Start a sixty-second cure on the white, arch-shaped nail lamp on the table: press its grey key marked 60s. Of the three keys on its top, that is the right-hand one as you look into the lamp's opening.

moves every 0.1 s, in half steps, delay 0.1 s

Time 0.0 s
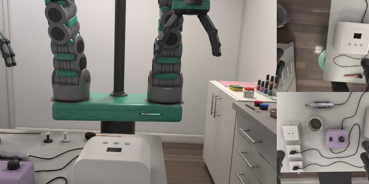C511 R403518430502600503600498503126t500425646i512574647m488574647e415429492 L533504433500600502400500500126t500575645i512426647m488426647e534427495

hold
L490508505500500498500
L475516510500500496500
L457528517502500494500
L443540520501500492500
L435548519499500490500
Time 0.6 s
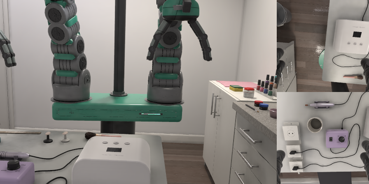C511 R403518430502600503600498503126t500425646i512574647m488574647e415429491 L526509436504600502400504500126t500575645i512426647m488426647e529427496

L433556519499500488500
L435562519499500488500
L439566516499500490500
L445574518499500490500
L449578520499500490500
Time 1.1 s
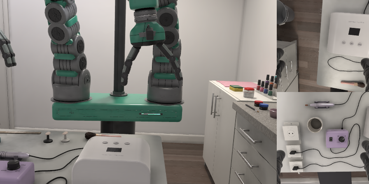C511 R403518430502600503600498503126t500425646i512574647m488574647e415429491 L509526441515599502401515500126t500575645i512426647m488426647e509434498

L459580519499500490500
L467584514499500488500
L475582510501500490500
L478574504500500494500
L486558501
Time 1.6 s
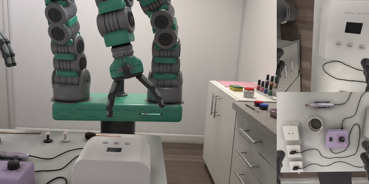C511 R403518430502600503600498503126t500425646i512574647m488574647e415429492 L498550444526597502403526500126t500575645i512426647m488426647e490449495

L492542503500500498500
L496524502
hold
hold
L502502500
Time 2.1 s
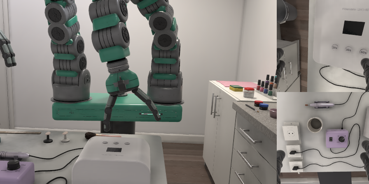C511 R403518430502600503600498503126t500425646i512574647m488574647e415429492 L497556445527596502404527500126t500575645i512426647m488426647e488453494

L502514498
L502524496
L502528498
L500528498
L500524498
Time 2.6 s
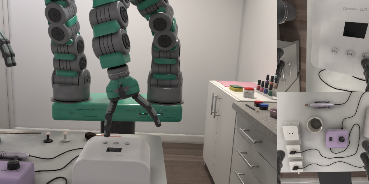C511 R403518430502600503600498503126t500425646i512574647m488574647e415429492 L498561444527596502404527500126t500575645i512426647m488426647e487455492

L500520498
L500516498
L498512498
hold
hold
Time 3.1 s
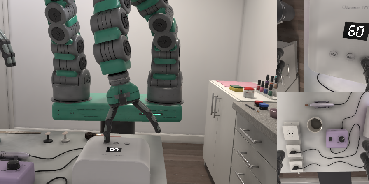C511 R403518430502600503600498503126t500425646i512574647m488574647e415429492 L498565444525597502403525501126t500575646i512426647m488426647e487458490

L500508500
hold
L500504500
L500486500t500501500
L500462498500500496500
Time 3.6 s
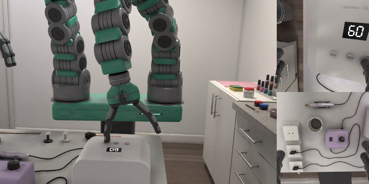C511 R403518430502600503600498503126t500425646i512574647m488574647e415429492 L498565444525597502403525501126t500575646i512426647m488426647e488457490

L506432496
L514414495
L529410492
L541414487
L541432487
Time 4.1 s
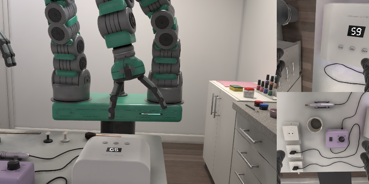C511 R403518430502600503600498503126t500425646i512574647m488574647e415429492 L502545442526597502403526501126t500575646i512426647m488426647e492448495

L537454487
L524478494
hold
hold
hold
hold
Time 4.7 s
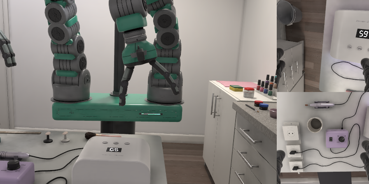C511 R403518430502600503600498503126t500425646i512574647m488574647e415429492 L508536440526597502403526501126t500575646i512426647m488426647e498442496

hold
hold
hold
hold
hold
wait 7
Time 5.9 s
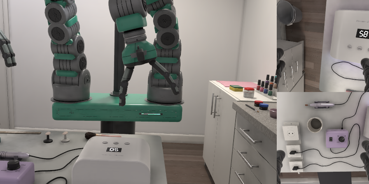C511 R403518430502600503600498503126t500425646i512574647m488574647e415429492 L508536440526596502403526501126t500575646i512426647m488426647e498442496

done
